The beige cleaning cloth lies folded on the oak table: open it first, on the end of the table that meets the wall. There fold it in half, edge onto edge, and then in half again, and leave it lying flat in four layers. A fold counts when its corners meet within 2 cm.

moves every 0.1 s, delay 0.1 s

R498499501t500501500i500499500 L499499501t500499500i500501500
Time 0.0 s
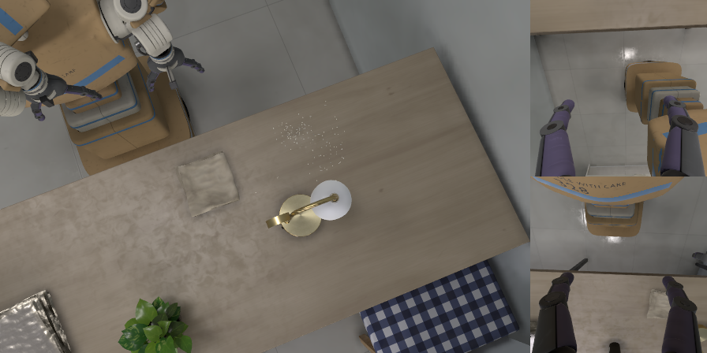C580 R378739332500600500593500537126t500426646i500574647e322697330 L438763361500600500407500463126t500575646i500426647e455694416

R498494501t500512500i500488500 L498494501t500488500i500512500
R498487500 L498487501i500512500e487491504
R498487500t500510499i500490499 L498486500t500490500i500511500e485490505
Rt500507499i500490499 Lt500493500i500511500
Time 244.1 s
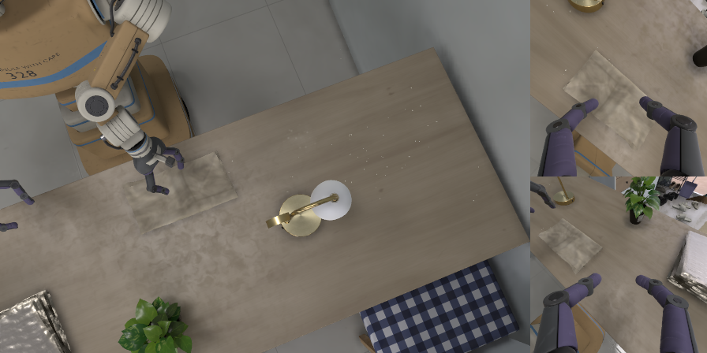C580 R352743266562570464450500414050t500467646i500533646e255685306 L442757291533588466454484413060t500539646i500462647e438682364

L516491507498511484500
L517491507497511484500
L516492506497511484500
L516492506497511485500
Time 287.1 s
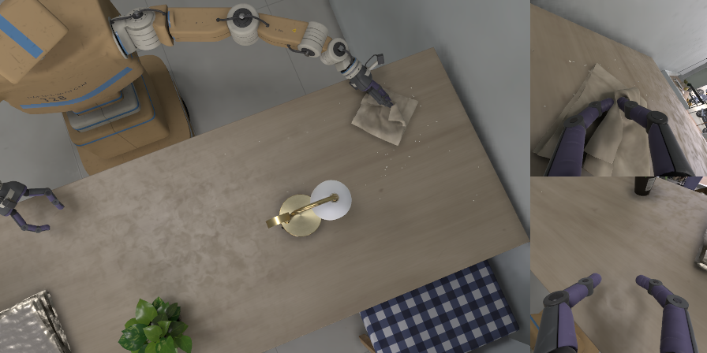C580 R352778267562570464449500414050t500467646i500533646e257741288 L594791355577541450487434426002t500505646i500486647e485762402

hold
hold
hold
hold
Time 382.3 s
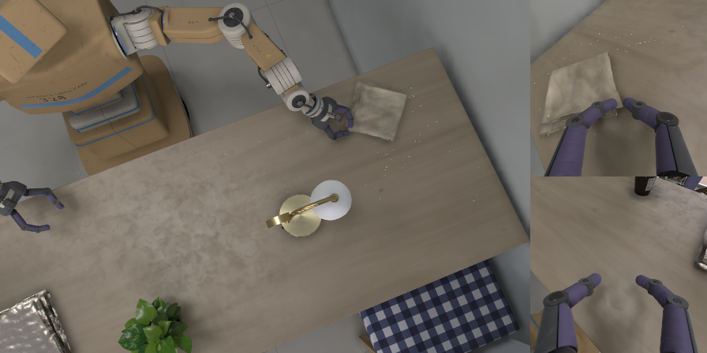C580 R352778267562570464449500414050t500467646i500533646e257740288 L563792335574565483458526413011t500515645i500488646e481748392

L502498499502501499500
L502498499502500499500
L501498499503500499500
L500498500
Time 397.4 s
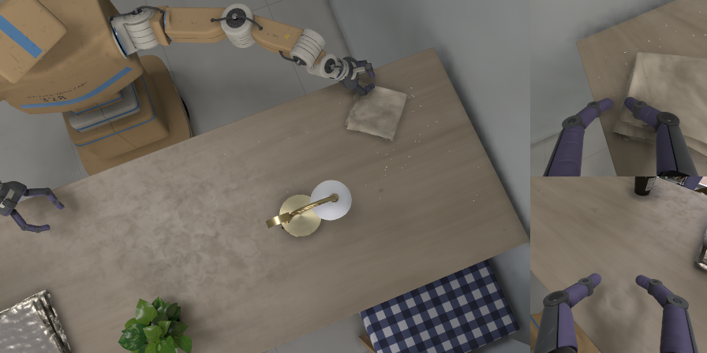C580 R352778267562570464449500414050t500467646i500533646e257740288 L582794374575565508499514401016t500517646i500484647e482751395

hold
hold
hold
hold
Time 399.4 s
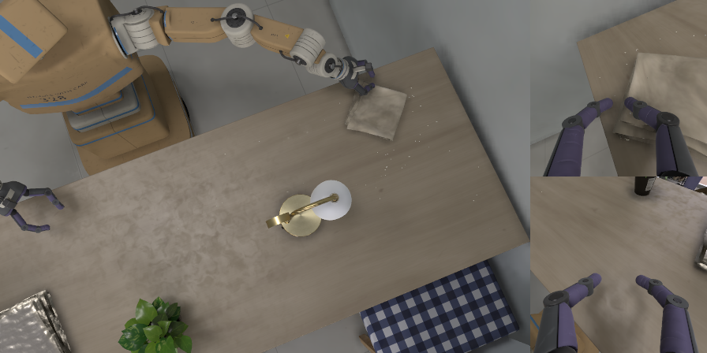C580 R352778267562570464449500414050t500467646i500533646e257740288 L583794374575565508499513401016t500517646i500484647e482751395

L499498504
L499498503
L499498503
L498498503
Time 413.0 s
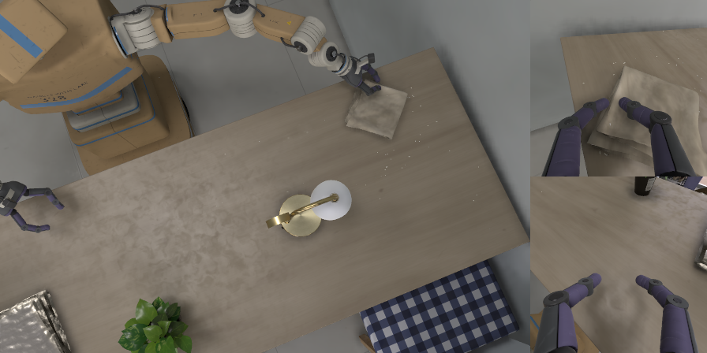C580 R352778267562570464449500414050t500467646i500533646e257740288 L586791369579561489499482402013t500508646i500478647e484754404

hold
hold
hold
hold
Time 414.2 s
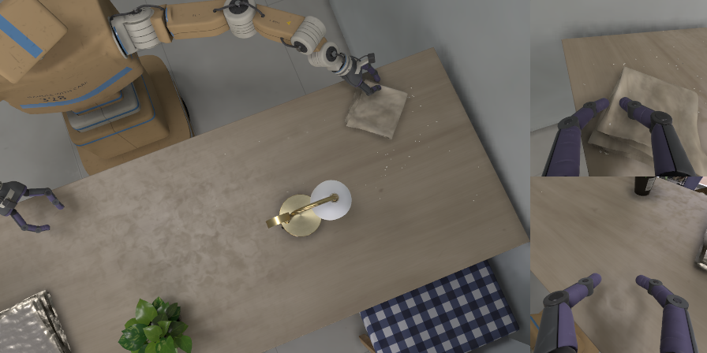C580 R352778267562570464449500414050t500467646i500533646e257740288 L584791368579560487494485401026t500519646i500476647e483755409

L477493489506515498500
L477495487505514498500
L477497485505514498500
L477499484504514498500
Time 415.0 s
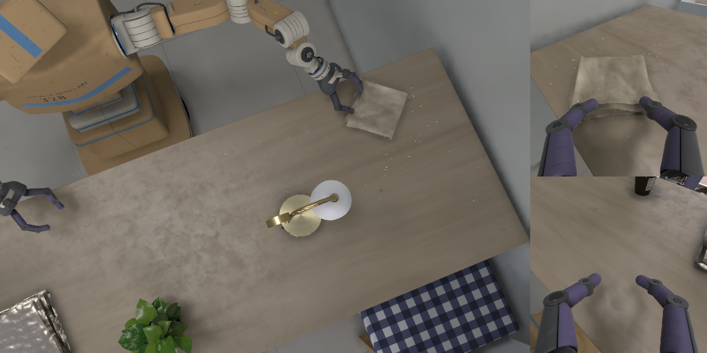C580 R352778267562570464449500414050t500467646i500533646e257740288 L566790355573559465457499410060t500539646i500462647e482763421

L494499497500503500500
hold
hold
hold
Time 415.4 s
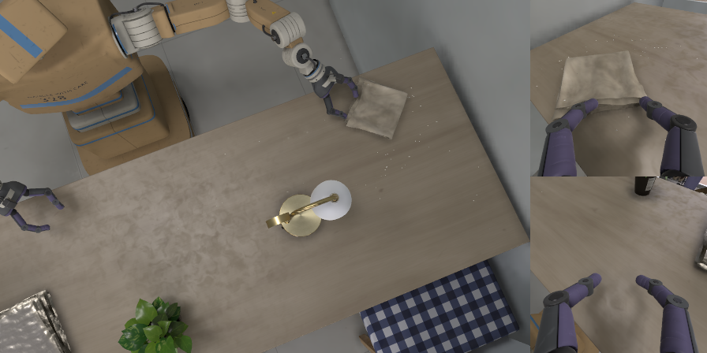C580 R352778267562570464449500414050t500467646i500533646e257740288 L564791353571559462452500412060t500539646i500462647e482763422

hold
L499498500
hold
hold
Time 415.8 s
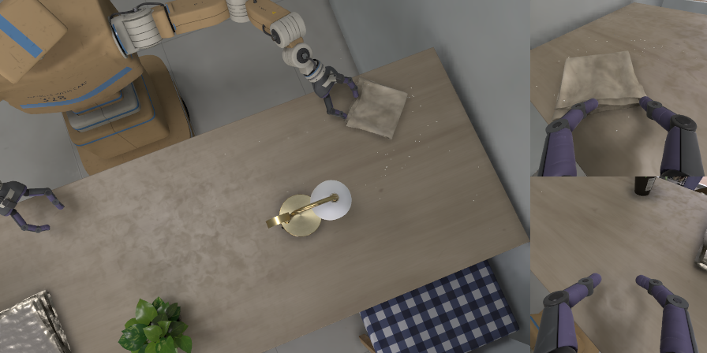C580 R352778267562570464449500414050t500467646i500533646e257740288 L564791353571559461452500412060t500539646i500462647e482763422

hold
hold
hold
hold
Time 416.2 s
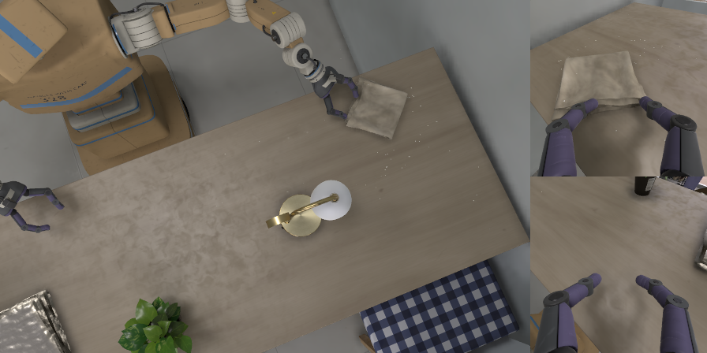C580 R352778267562570464449500414050t500467646i500533646e257740288 L564791353571559461452500412060t500539646i500462647e482763422

hold
hold
hold
hold
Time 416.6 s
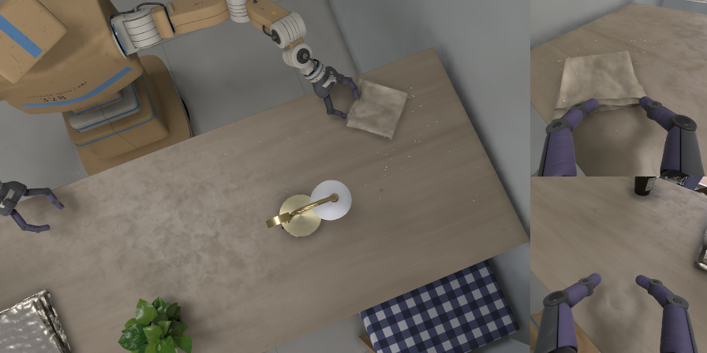C580 R352778267562570464449500414050t500467646i500533646e257740288 L564791353571559461452500412060t500539646i500462647e482763422

hold
hold
hold
hold
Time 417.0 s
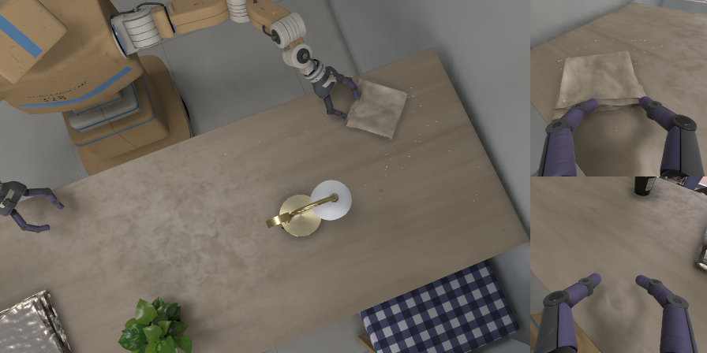C580 R352778267562570464449500414050t500467646i500533646e257740288 L564791353571559461452500412060t500539646i500462647e482763422

hold
hold
hold
hold
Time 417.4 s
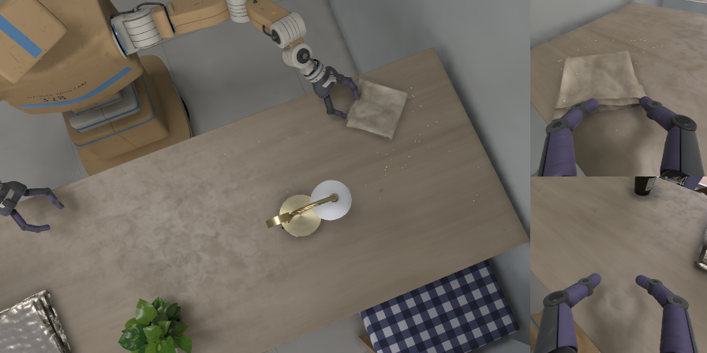C580 R352778267562570464449500414050t500467646i500533646e257740288 L564791353571559461452500412060t500539646i500462647e482763422

hold
hold
hold
hold
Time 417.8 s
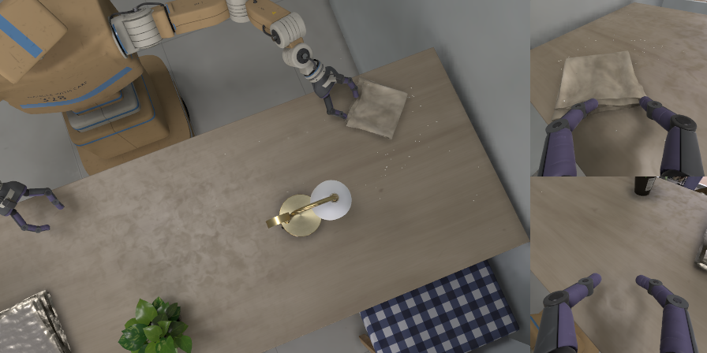C580 R352778267562570464449500414050t500467646i500533646e257740288 L564791353571559461452500412060t500539646i500462647e482763422

hold
hold
hold
hold
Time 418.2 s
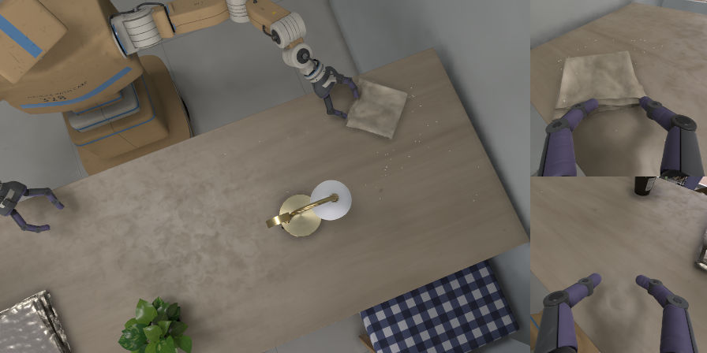C580 R352778267562570464449500414050t500467646i500533646e257740288 L564791353571559461452500412060t500539646i500462647e482763422

hold
hold
hold
hold
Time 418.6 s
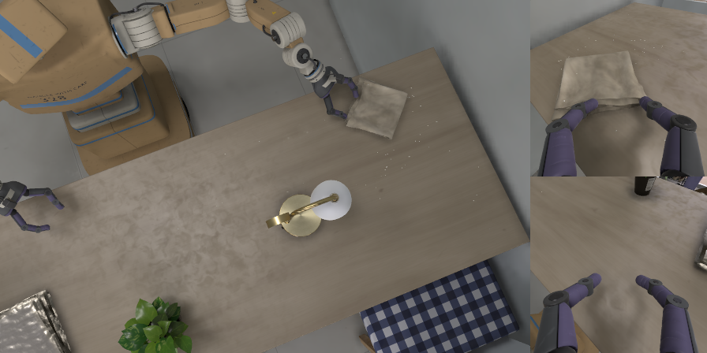C580 R352778267562570464449500414050t500467646i500533646e257740288 L564791353571559461452500412060t500539646i500462647e482763422

hold
hold
hold
L504499504501497503500
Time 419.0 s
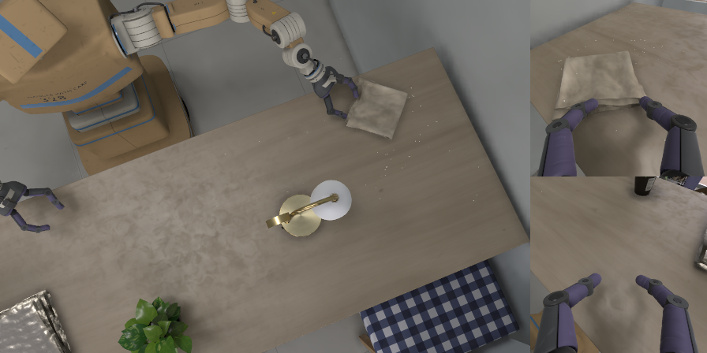C580 R352778267562570464449500414050t500467646i500533646e257740288 L564791353571559461452500412060t500539646i500462647e482763422

L508501508502495506500
L509503509503494507500
L507503509503495506500
L504503506502496503500
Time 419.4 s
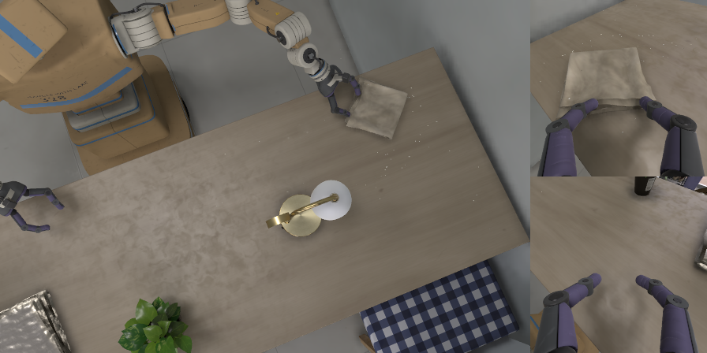C580 R352778267562570464449500414050t500467646i500533646e257740288 L567792356568565468458499409060t500539646i500462647e483758416

L502504504
L501504502
L500504502
L499502501
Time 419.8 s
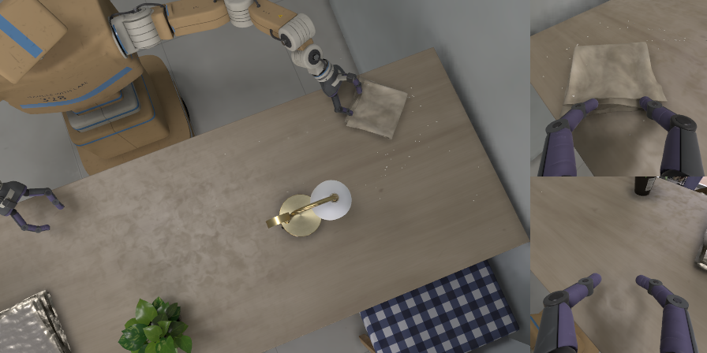C580 R352778267562570464449500414050t500467646i500533646e257740288 L569795357568567470460499408060t500539646i500462647e483758415

hold
hold
hold
hold
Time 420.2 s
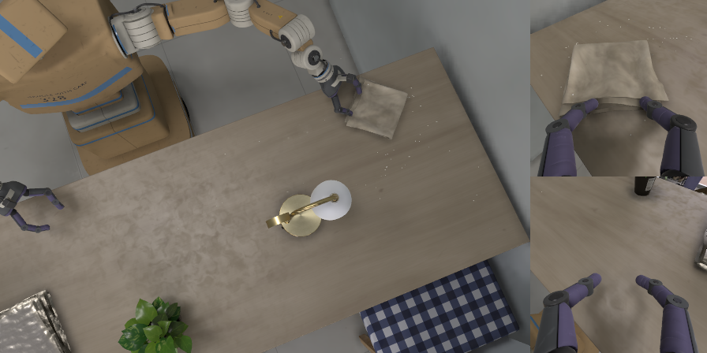C580 R352778267562570464449500414050t500467646i500533646e257740288 L569795357568567470460500408060t500539646i500462647e483759415

L499499501
hold
hold
Li500499500
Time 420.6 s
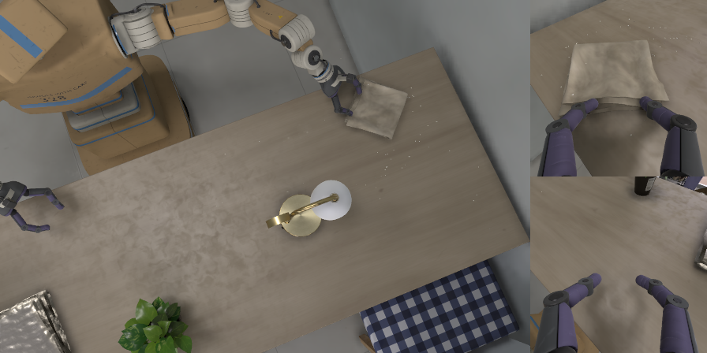C580 R352778267562570464449500414050t500467646i500533646e257740288 L569795357568567470460500408060t500539646i500462647e483759416

hold
hold
hold
hold
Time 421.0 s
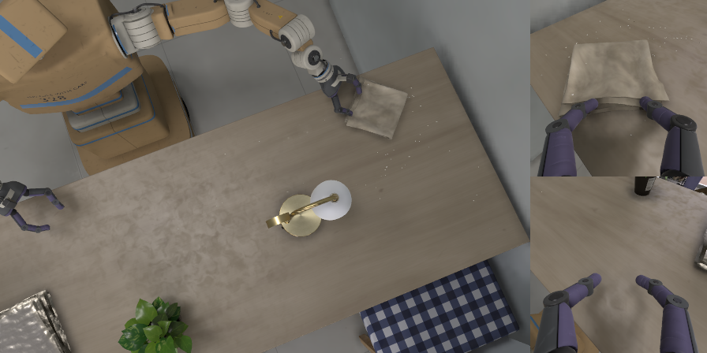C580 R352778267562570464449500414050t500467646i500533646e257740288 L569795357568567470460500408060t500539646i500462647e483759416

hold
hold
hold
hold
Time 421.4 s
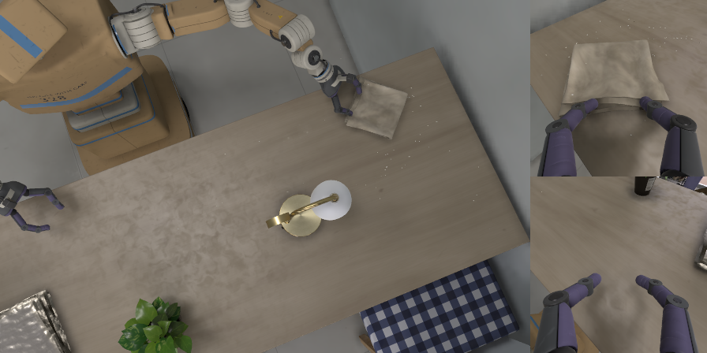C580 R352778267562570464449500414050t500467646i500533646e257740288 L569795357568567470460500408060t500539646i500462647e483759416

L499499501
Lt500501499
L499499500
L498499496500496500500
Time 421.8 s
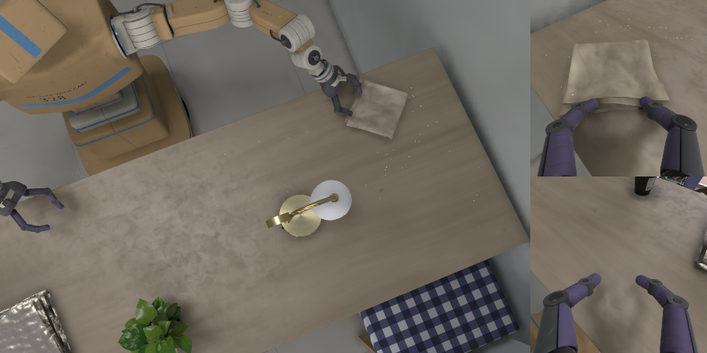C580 R352778267562570464449500414050t500467646i500533646e257740288 L569796357568567470460500408061t500539646i500462647e483759416

L498499493500493500500
L498499490500492500500i500499500
L498499490500491500500t500500501
L498499490499491500500
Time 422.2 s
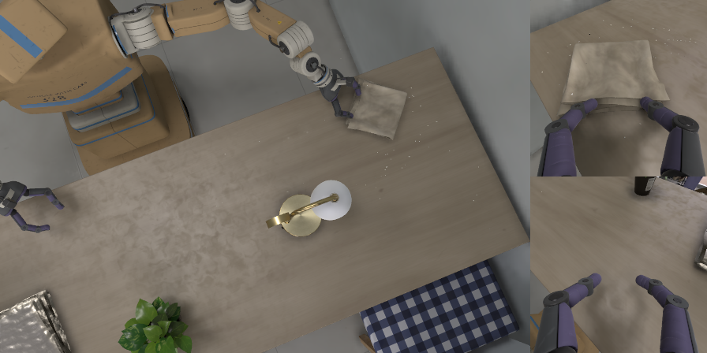C580 R352778267562570464449500414050t500467646i500533646e257740288 L569796355571567477469500405062t500539645i500461646e484756410

L499499490499491500500
L499499490500491500500i500501500
L499499489500491500500
L499499490500491500500
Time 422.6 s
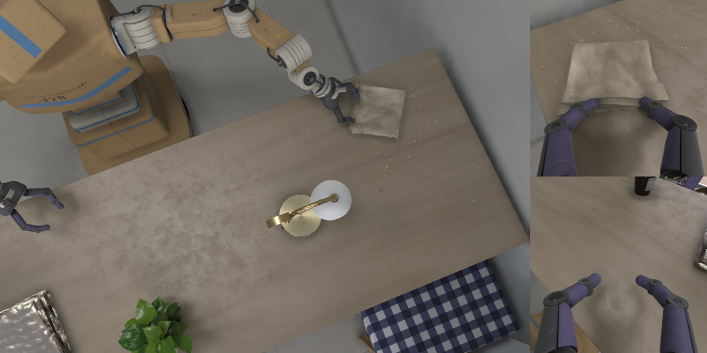C580 R352778267562570464449500414050t500467646i500533646e257740288 L569796351573567486481499402062t500539646i500460646e483753401

L499499491500492500500
L499499494500495500500i500502500
hold
Lt500501500
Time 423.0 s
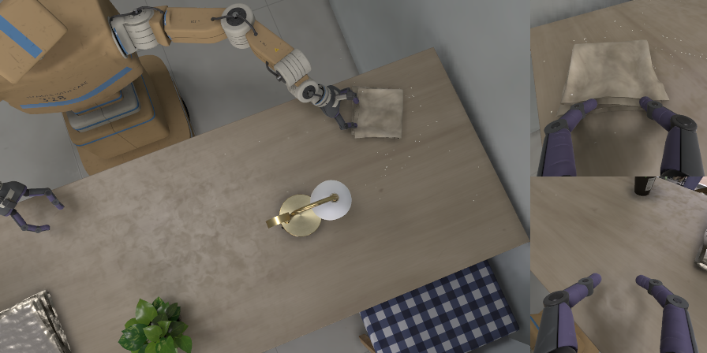C580 R352778267562570464449500414050t500467646i500533646e257740288 L569796348574567493490500400061t500539646i500461646e483752395

L498499500
hold
hold
hold
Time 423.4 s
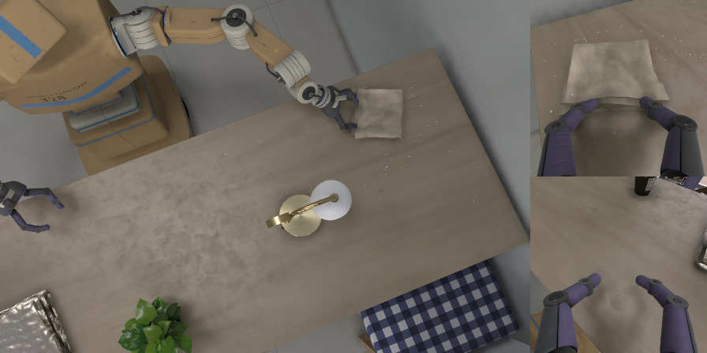C580 R352778267562570464449500414050t500467646i500533646e257740288 L569796348574566493491500400061t500539646i500461646e483752395

Li500502501
hold
hold
hold
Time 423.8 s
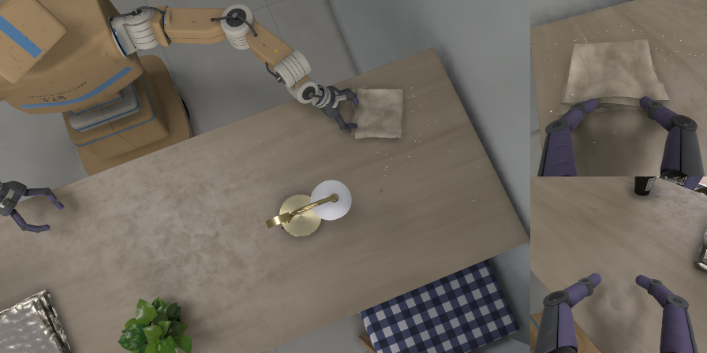C580 R352778267562570464449500414050t500467646i500533646e257740288 L569796348574566493491500400061t500539646i500462647e483752395

hold
Li500501500
hold
hold
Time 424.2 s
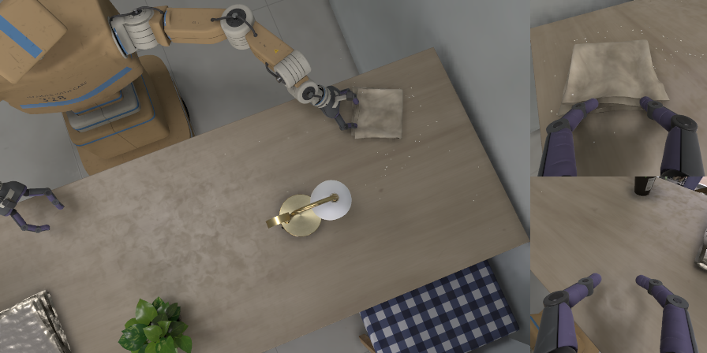C580 R352778267562570464449500414050t500467646i500533646e257740288 L569796348574566493491500400061t500539646i500462647e483752395

hold
hold
Li500500499
hold
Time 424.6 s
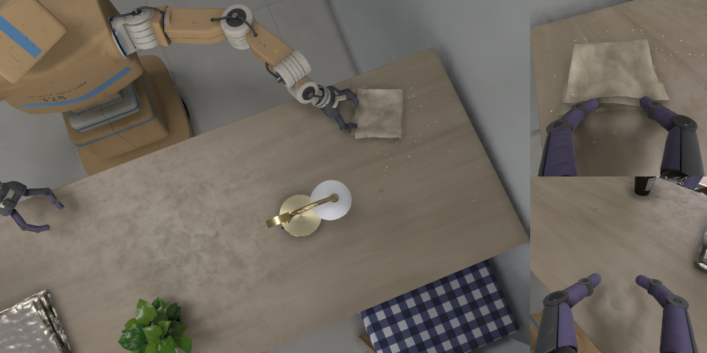C580 R352778267562570464449500414050t500467646i500533646e257740288 L569796348574566493491500400060t500539646i500462647e483752395

hold
hold
hold
hold
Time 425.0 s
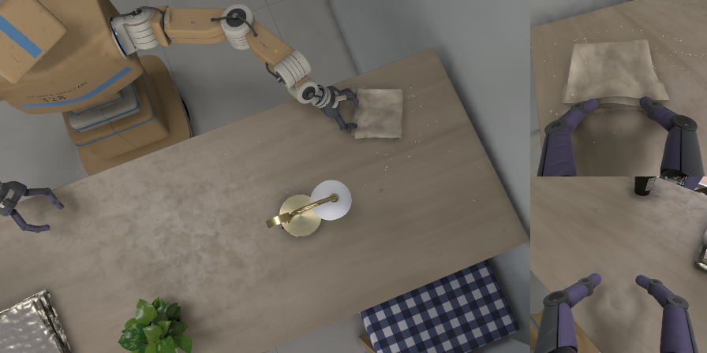C580 R352778267562570464449500414050t500467646i500533646e257740288 L569796348574567493491500400061t500539646i500462646e483752395

Li500500501
hold
hold
hold
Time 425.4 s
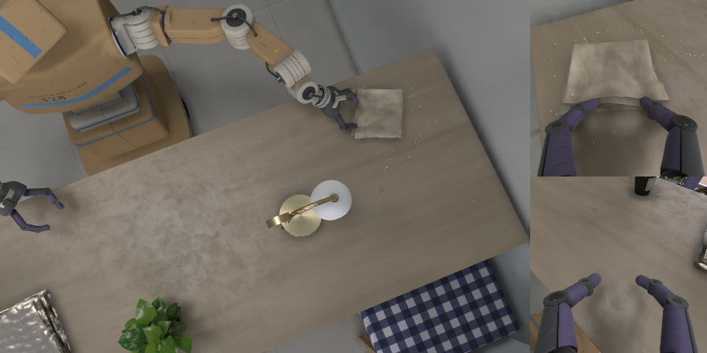C580 R352778267562570464449500414050t500467646i500533646e257740288 L569796348574566493491500400061t500539646i500462647e483752395

hold
Lt500500501
hold
hold
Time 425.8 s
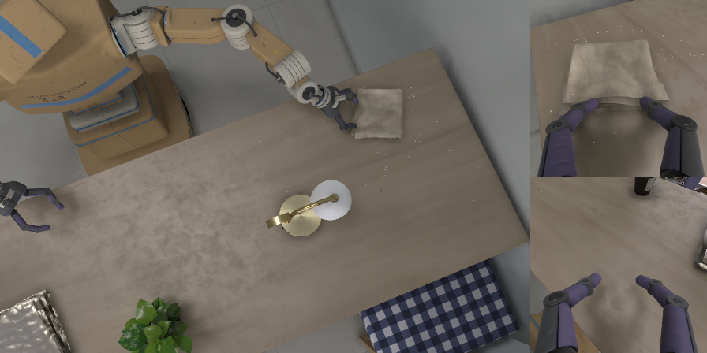C580 R352778267562570464449500414050t500467646i500533646e257740288 L569796348574566493491500400061t500539646i500462647e483752395

hold
Lt500501500
hold
Lt500501499
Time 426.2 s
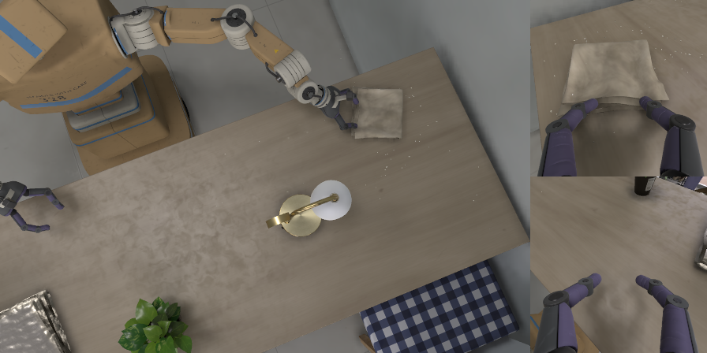C580 R352778267562570464449500414050t500467646i500533646e257740288 L569796348574566493490500400061t500539647i500462647e483752395

hold
hold
hold
hold
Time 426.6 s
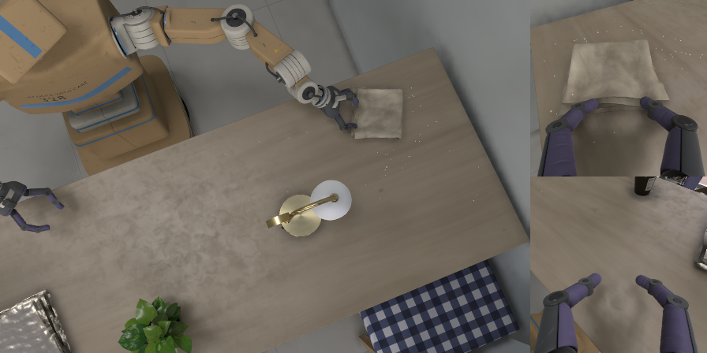C580 R352778267562570464449500414050t500467646i500533646e257740288 L569796348574566493491500400061t500539646i500462647e483752395

hold
hold
hold
hold
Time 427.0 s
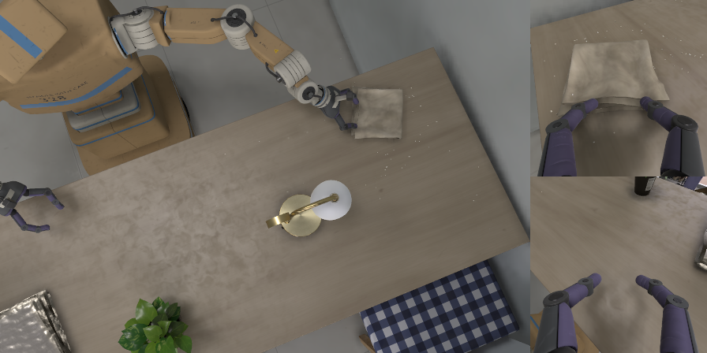C580 R352778267562570464449500414050t500467646i500533646e257740288 L569796348574566493491500400061t500539646i500462647e483752395

hold
Lt500500501
hold
Lt500499500i500500499
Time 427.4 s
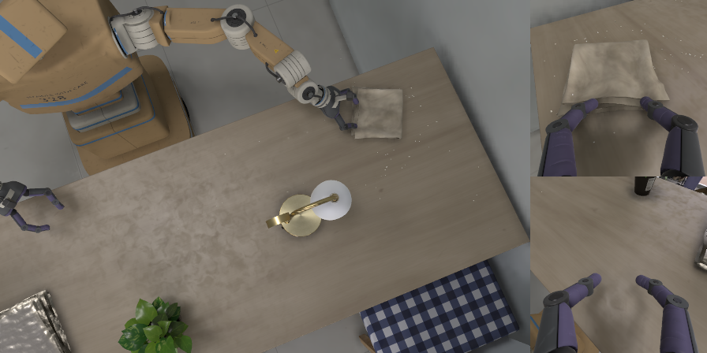C580 R352778267562570464449500414050t500467646i500533646e257740288 L569796348574566493491500400061t500539646i500462647e483752395

hold
hold
hold
hold
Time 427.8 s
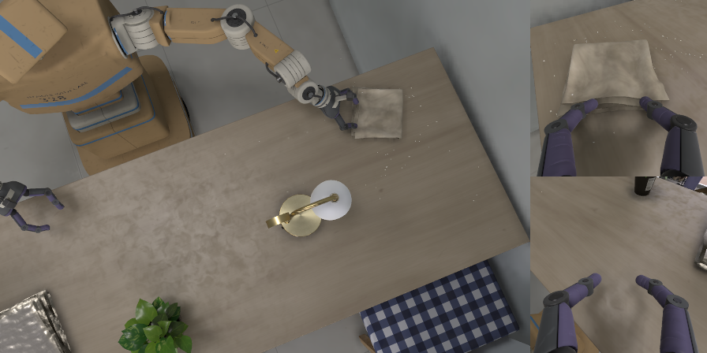C580 R352778267562570464449500414050t500467646i500533646e257740288 L569796348574567493490500400061t500539646i500462646e483752395

Li500500501
hold
hold
hold
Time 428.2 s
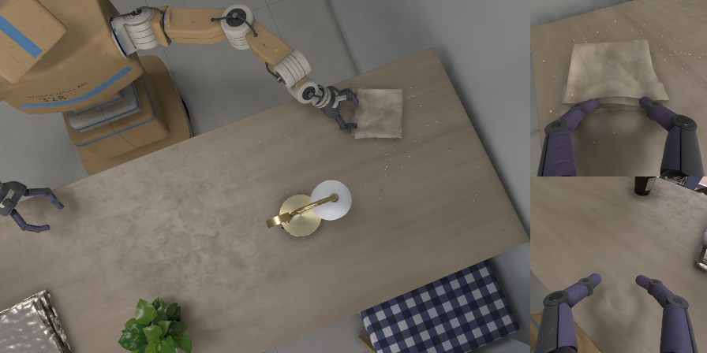C580 R352778267562570464449500414050t500467646i500533646e257740288 L569796348574567493490499400061t500539646i500461646e483752395

hold
Lt500501500
hold
hold
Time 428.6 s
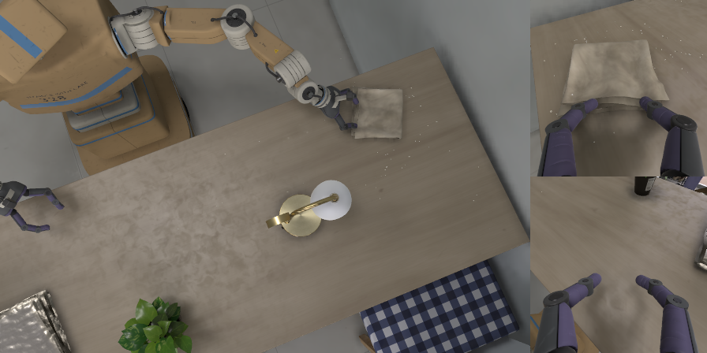C580 R352778267562570464449500414050t500467646i500533646e257740288 L569796348574567493491500400061t500539646i500462647e483752395

hold
hold
hold
hold
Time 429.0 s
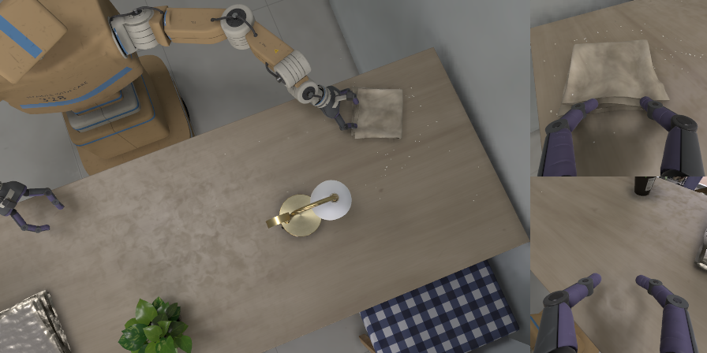C580 R352778267562570464449500414050t500467646i500533646e257740288 L569796348574567493491500400061t500539646i500462647e483752395

Li500499501
L499497500505501500500
L500496499510502500500
L501497499509506499500t500499500
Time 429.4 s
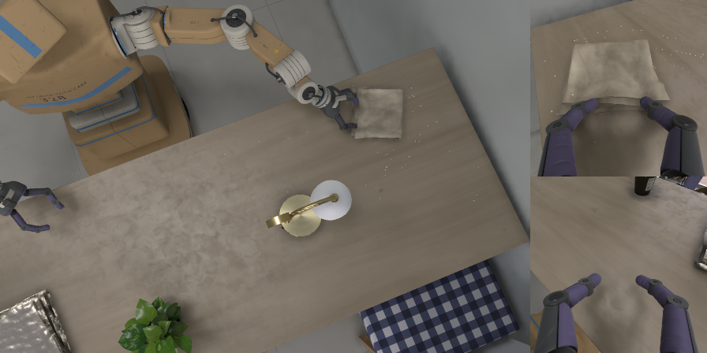C580 R352778267562570464449500414050t500467646i500533646e257740288 L569795348574567495490504401062t500539646i500461647e482751391

L502499500505511499500i500501499
L503500502502514500500
L503500502501515500500t500500501
L502501502498512501500
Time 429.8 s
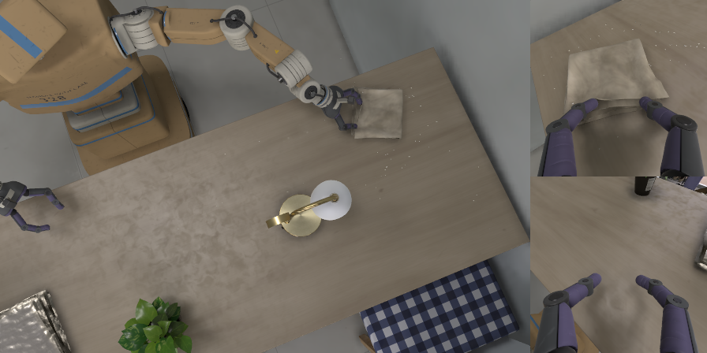C580 R352778267562570464449500414050t500467646i500533646e257740288 L570795347573567488475511404060t500538646i500462647e483752397

L502501502496508501500
L501501502494505502500t500501500
L500501502493503503500
L499500502495501502500t500502500
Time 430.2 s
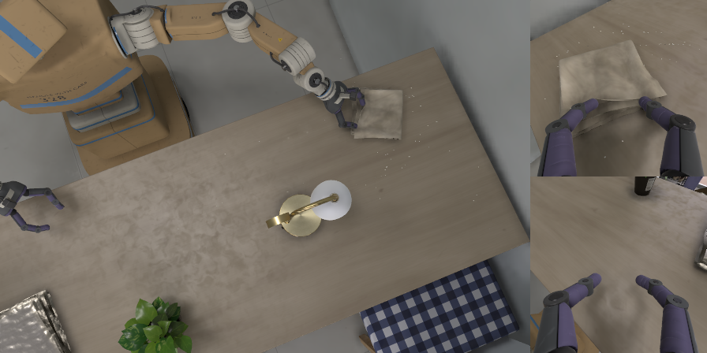C580 R352778267562570464449500414050t500467646i500533646e257740288 L571795347570567476465503406059t500538646i500462646e483754402

hold
hold
hold
Li500499501
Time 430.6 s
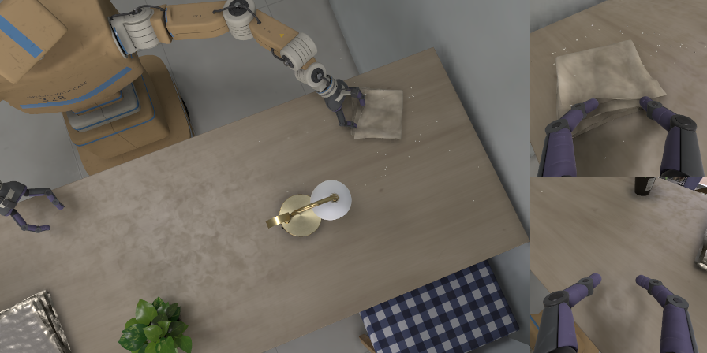C580 R352778267562570464449500414050t500467646i500533646e257740288 L571795348569567474464500407060t500539646i500462646e483754403

hold
hold
hold
hold
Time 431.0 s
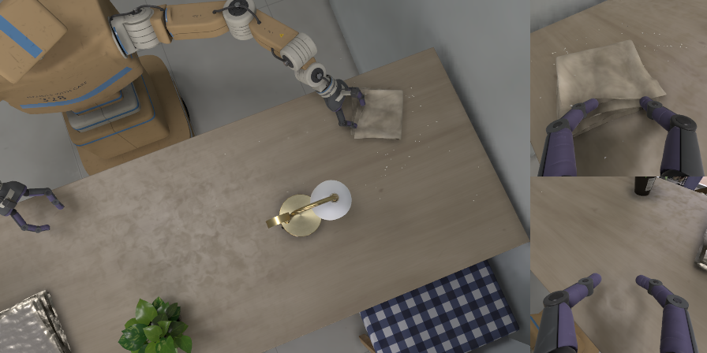C580 R352778267562570464449500414050t500467646i500533646e257740288 L571795348569567474464500407060t500539646i500462647e483754403

Li500498500
Li500491500
hold
Li500492500
hold
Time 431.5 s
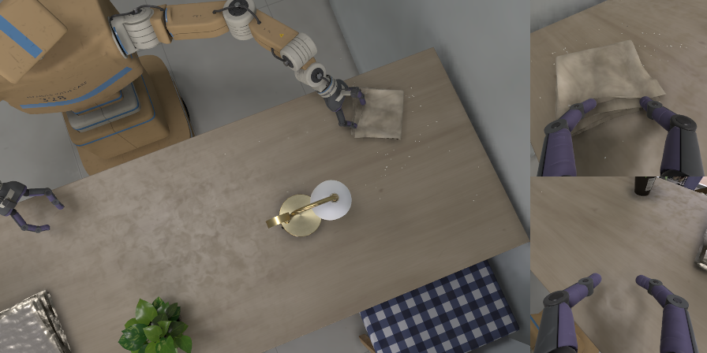C580 R352778267562570464449500414050t500467646i500533646e257740288 L571795347569567474464500407065t500539646i500457647e483754403

hold
hold
hold
hold
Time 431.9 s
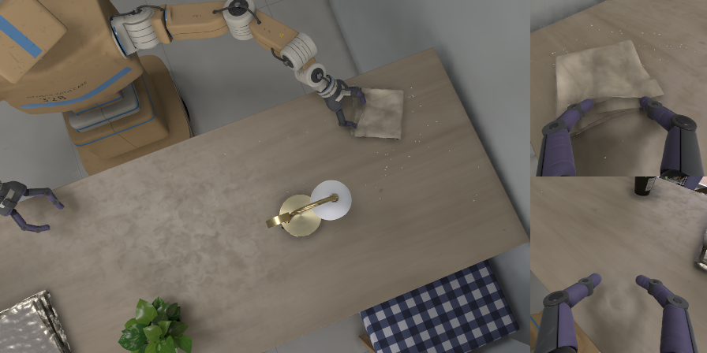C580 R352778267562570464449500414050t500467646i500533646e257740288 L571795347569567474464500407067t500539646i500455647e483754403

hold
hold
hold
hold
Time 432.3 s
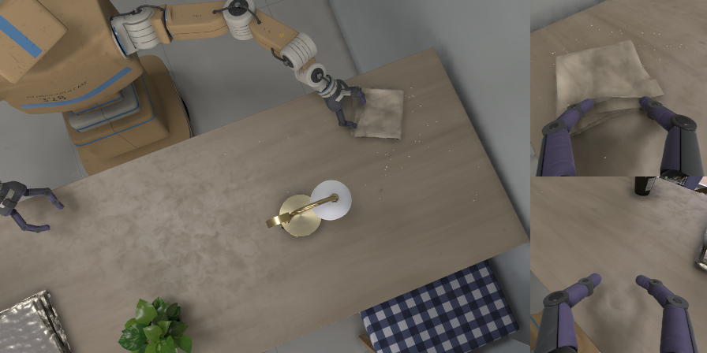C580 R352778267562570464449500414050t500467646i500533646e257740288 L571795347569567474464500407067t500539646i500455647e483754403

hold
hold
hold
hold
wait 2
